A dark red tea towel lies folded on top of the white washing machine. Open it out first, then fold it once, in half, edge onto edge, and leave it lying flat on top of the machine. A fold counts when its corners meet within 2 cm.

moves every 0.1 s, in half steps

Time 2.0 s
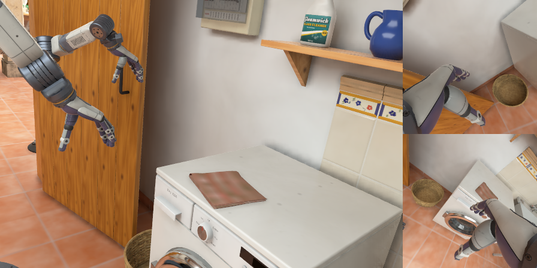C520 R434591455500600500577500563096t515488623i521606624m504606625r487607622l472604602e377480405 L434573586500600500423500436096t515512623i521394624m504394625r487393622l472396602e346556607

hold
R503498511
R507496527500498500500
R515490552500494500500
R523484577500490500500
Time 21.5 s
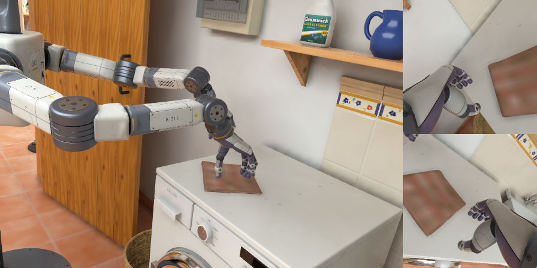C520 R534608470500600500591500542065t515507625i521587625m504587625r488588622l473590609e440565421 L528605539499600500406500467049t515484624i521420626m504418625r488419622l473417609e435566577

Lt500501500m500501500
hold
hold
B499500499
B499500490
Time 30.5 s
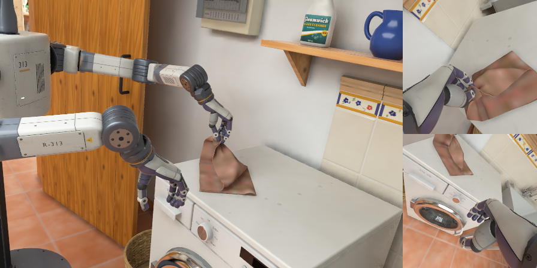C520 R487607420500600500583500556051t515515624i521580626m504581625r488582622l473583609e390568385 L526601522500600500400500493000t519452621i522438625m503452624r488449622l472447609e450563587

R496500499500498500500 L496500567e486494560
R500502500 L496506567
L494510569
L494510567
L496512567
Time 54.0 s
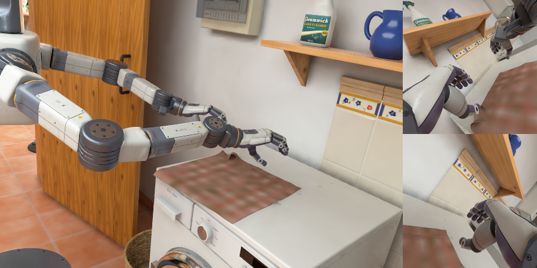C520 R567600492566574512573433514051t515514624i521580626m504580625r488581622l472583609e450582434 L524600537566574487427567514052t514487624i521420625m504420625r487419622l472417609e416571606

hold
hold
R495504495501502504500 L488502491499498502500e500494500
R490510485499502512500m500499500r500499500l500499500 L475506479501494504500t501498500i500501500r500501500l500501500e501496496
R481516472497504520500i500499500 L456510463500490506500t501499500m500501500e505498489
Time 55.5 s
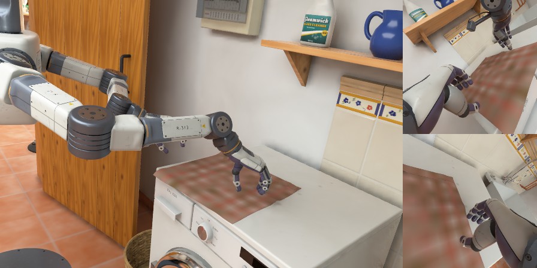C520 R548618468508600501600492503044t515517624i521576626m504577625r488577622l472579609e448570424 L489609512551586503414551494044t515483624i521424625m504424625r487423622l472421609e419578589

R484534475496504522500
R491534487499502512500 L500500500
R495532495
R499526498
R501518498
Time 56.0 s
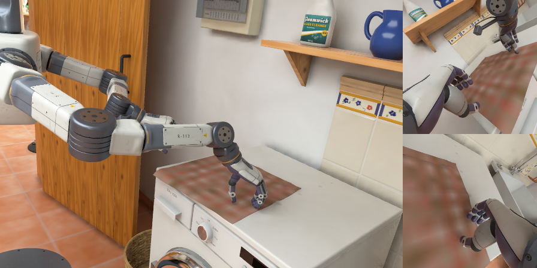C520 R545626465500600500600500502044t515517624i521577626m504576625r488577622l472579609e448572425 L488609511550586503414550494044t515483624i521424625m504424625r487423622l472421609e419579589

R502510501 L500500500
R500508500
R495504497
R488504491
R483504487
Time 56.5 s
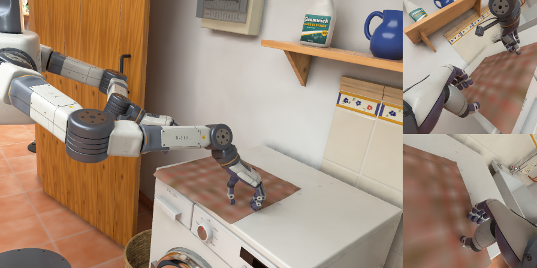C520 R544627464501600500600499502043t515518624i521577626m504576625r488577622l472579609e447573424 L488609511550586503414550494044t515483624i521424625m504424625r487423622l472421609e419579589

R481504485
R483504485
R487502488499500502500t500499501
R492498492
R497490497
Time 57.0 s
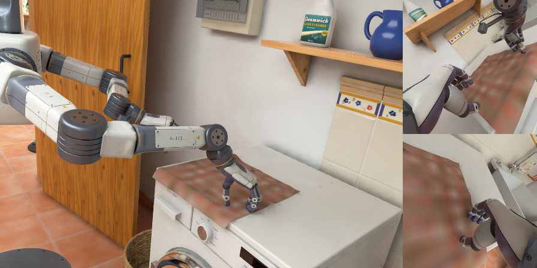C520 R541627461500600500600500501044t515517625i521577626m504576625r488577622l472579609e444572420 L488609511550586503414550494044t515483624i521424625m504424625r487423622l472421609e419579589

R499480498501500498500t499499500
R499470496501498496500
R499466489501496488500t500500499
R496466482501494480500
R495472474503494472500
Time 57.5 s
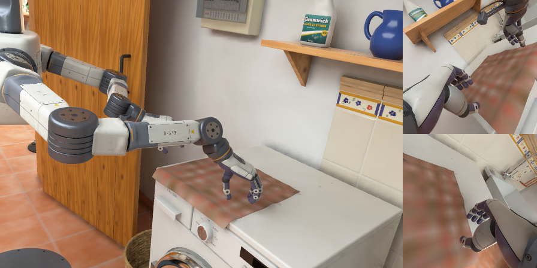C520 R541619459511599501599489505044t515517624i521577626m504576625r488577622l472579609e441570415 L489609511550586503414550494044t515483624i521424625m504424625r487423622l472421609e419579589

R494474469503492468500
R494472467503492466500
R494472469503492466500
R494474469505492466500
R493476471504490468500
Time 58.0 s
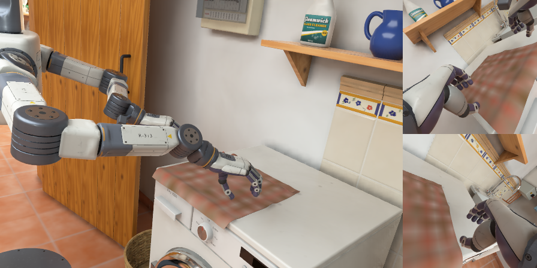C520 R540612451541591506591459511044t515517624i521577626m504576625r488577622l472579609e429567404 L488609511550586503414550494044t515483624i521424625m504424625r487423622l472421609e419579589

R496482478502492476500
R497488487502496484500
R498496493500498492500
hold
R501498498500500500500
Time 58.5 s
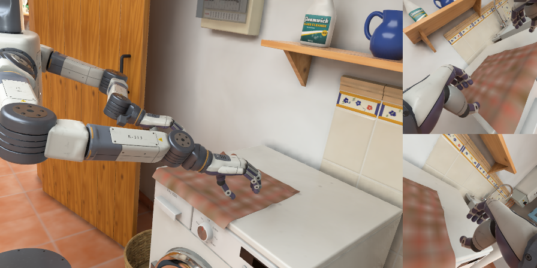C520 R540609448550586508585450514044t515517624i521577626m504576625r488577622l472579609e424565401 L488609511550586503414550494044t515483624i521424625m504424625r487423622l472421609e419579589

hold
R500500500
R498502499 L498500499
R486504496501500496500 L487504494501500496500
R472508488502500492500 L474508489500498492500e494524492
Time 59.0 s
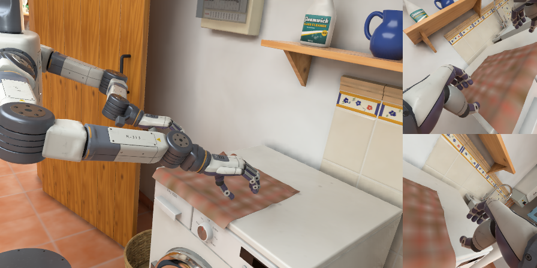C520 R538609448551585508584448513044t515517624i521577626m504576625r488577622l472579609e423565400 L487610511552585504415552494044t515483624i521424625m504424625r487423622l472421609e419579589

R453514481502500486500 L456510480501498488500e487548486
R440514478503500482500 L443512474502496484500e479564478
R435518478503500480500 L439518473501496480500e474572474
R441522480504500478500 L443522474502496478500e470572473
R449530482504500476500 L450530478502498476500e466570474
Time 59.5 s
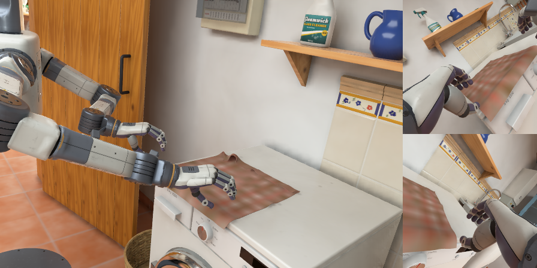C520 R524614442565575509574434512044t515517624i521577626m504576625r488577622l472579609e413558394 L473613505565576506425565492044t515483624i521424625m504424625r487423622l472421609e413595584

R464540486505500472500 L465542482503498472500e462566479
R475552491506500469500 L476554489504498468500e459564485
R487560494507498467500 L486560492505500466500e458560487
R491560495507498467500 L491562495503500466500e456556486
R494558498504500468500 L497558497503500468500e459548483
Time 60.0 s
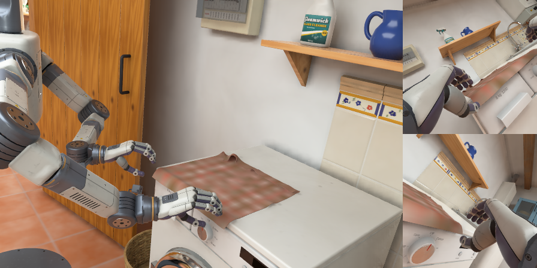C520 R519627440584553513553415508044t515517624i521577626m504576625r488577622l472579609e416566396 L469627502584554509447584494044t515483624i521424625m504424625r487423622l472421609e403611579

R499550502503500472500 L501548498503500472500e463540484
R511534505503500480500 L512532503503500480500e476526489
R523516508503500490500 L522516510501500490500e486514498
R530504512 L530506512e489510503
R532500513t500501500 L531502515e487512503
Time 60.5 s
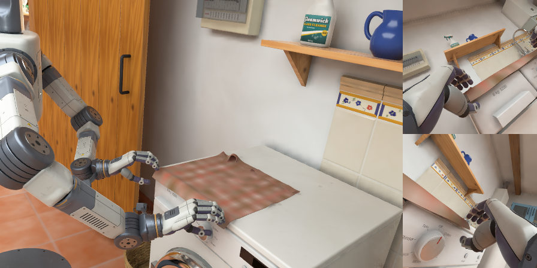C520 R523633442590542515542409506044t515517624i521577626m504576625r488577622l472579609e420579401 L473632503590543510458590495044t515483624i521424625m504424625r487423622l472421609e396618577

R530500512 L530500512e485514502
R528498510i500499500r500498500l500498500 L526498511t500498500i500501500r500502500l500502500e485514500
R521496508t501510499i500494499m500497499 L519496507t501489499i500505500m500502500e487510501
R511494505t500501500i500498500m500499500r500496500l500496500 L511494505t500499500i500502500m500501500r500504500l500504500e490508499
R504492501t500510499i500495499m500497500 L504492501t500490498i500506499m500504499r500506500l500506500e490508499
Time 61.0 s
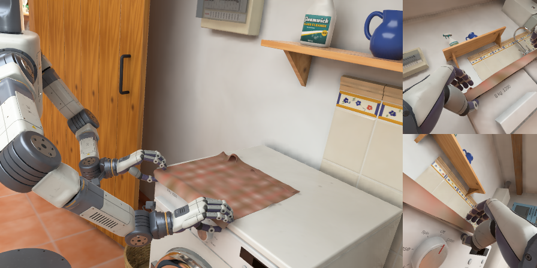C520 R529632444589543514542409506037t516522624i521573625m504575625r488574622l472576609e422582404 L479632506590543510457590495037t516478624i521427625m504425625r487426622l472424609e393621577

R500492500t499501501i500497501m500496501r500495500l500496500 L502492501t499499500i500504500m500505500e492506500
R500490500i500497500 L500492500e496504501
R500492500t500501501i500496500m500495500r500495500l500495500 L500492500t500499501i500503501m500504501r500503500l500503500
R500492500t500502500i500498500m500499500r500494500l501494500 L500492500t500501500i500501500m500499500r500505500l500505500
R500492500t501510498i500494499m500497499l501494500 L500492500t501493499i500505499m500502500r500505500l500505500
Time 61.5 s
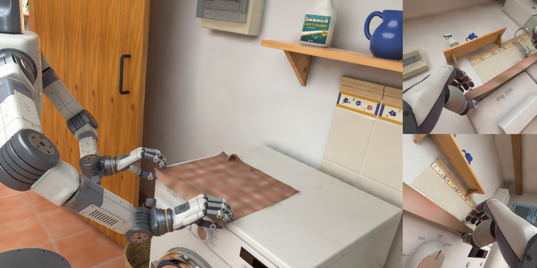C520 R529630444589542514542409506028t515526624i521568625m504570625r488567622l472569609e422581403 L479629506590543510458590495029t515475624i521432625m504430625r487433622l472431609e392622577

Rt500502500i500499500m500499500 Lt500500501i500502500m500501500r500502500l500502500
R500498500t501512497i500494499m500496499r500497500l500497500 L500498500t501490498i500507499m500504499r500503500l500503500
Rt499498500i500501500m500500501r500499500l500499500 Lt499502500i500500501m500501500r500502500l500501500
Rt500507498i500496499m500498499r500498500l500498500 Lt500497500i500504500m500505500r500506500l500505500
Rt499498502i500498501m500496501r500495500l500495500 Li500504500r500506500l500505500
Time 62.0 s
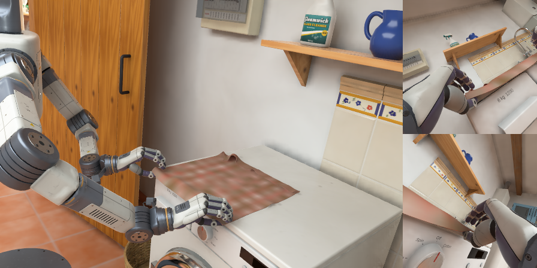C520 R529629444589542514542409506016t515534623i521564624m504567625r488563622l473565609e422580403 L479629506590543510458590495020t515471624i521437625m504434625r487438622l472436609e392621577

Ri500498501m500495500 Lt500498501i500506500m500504500r500506500l501505500
R500500500t500499502i500498501r500495500l500494500 Lt500497500i500505500m500505500r500506500l501505500
Rt500503500i500495500m500494500r500495500l500494500 Lt500496500i500505500r500506500l500505500
Rt500505500i500494500r500495500l500494500 Lt500496500i500505500m500505500r500506500l500505500
Rt500506500i500494500m500495500r500495500l500494500 Lt500496500i500505500m500505500r500506500l500505500
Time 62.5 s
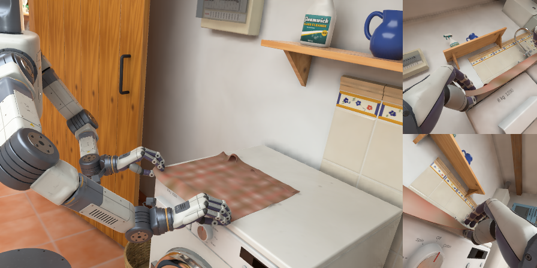C520 R529629444589543514542409506008t515535625i521558626m504559626r488555622l472556610e422580403 L479629506590543510458590495008t516466624i521445626m504441625r487448622l472444609e392621577

Rt500505500i500494500m500494500r500495500l500494500 Lt499496500i500505500m500505500r500506500l500505500
Rt501506500i500494500m500494500r500495500l500494500 Lt499495500i500506499m500505500l500505500
Rt501507499i500494499m500494499r500495500 Lt499495500i500506499m500505500l500505500
Rt501508499i500493498m500494499r500496500 Lt500494500i500505499m500505500
Rt501509499m500494500 L501500502t500492499m500505500
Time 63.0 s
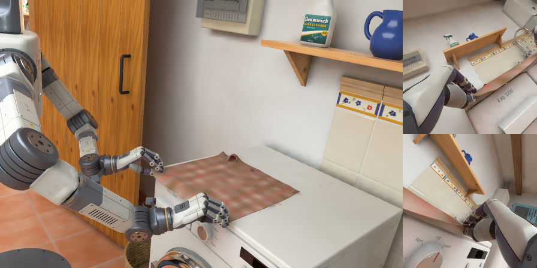C520 R529629444589542514542409506001t514537626i521553626m504552626r488548622l472549610e422580403 L479629506590543510458590495000t515464626i522450626m504448626r487452622l472451609e392621577

Rt501505499i500497499 Lt500491499m500505500
Rt502514496i499493498m500497498 Lt500490499m500503500
Rt503527490i498486495m501493496 Lt501483494i498509496m500504497r501502499
Rt505538483i498480492m501491494 Lt502471487i498515493m501508495r501503498
Rt505538482i498479491 Lt503460482i497520491m501512494r501504498
